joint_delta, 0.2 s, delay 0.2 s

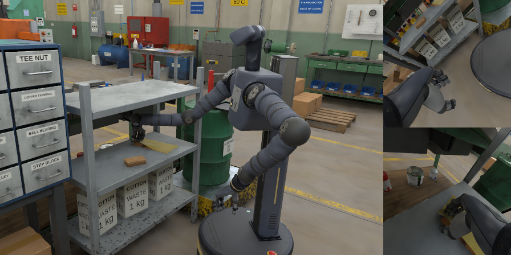R joints 42 11 4 46 -35 -83 106, 626 -475 645, 22 -10 -97, -33 -94 3, 30, tips 15 24 124, 21 69 125, 4 69 125, -12 71 121, -28 70 110. L joints 33 88 -104 128 -9 -16 52, 205 299 612, -6 8 -99, -64 76 10, 44, tips 15 -17 124, 21 -76 125, 4 -76 125, -12 -77 122, -28 -79 109. Torso joints 582. Camera 562 1457 1375, -15 -94 -31, -99 15 4

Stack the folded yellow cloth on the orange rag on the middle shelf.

R502495498507497491499501t500499500i501500501m500500500r500499500l500501500 L500500500500500500500499t500500500l500500500
